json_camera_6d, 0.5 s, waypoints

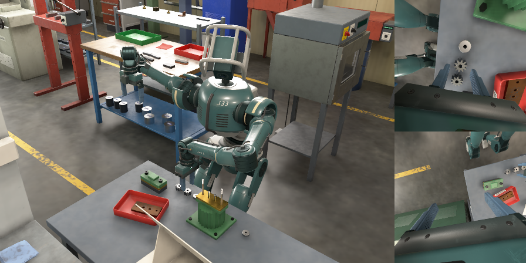R -303 -165 1697, 0 87 50, 76 33 -57, 110. L -44 240 1623, 0 87 49, -65 38 -66, 48. Base. Camera 1867, 0 -87 -50
{"right": {"position": [-0.303, -0.165, 1.697], "rotation": [0.654, -0.375, 0.657, 0.756, 0.328, -0.566], "gripper": 0.110}, "left": {"position": [-0.044, 0.240, 1.623], "rotation": [0.762, 0.318, -0.564, -0.647, 0.378, -0.662], "gripper": 0.048}, "base": [0.000, 0.000, 0.000]}

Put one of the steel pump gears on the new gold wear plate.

{"right": {"position": [-0.303, -0.165, 1.697], "rotation": [0.654, -0.374, 0.657, 0.757, 0.327, -0.566], "gripper": 0.110}, "left": {"position": [-0.043, 0.271, 1.642], "rotation": [0.763, 0.320, -0.562, -0.647, 0.377, -0.663], "gripper": 0.048}, "base": [0.000, 0.000, 0.000]}
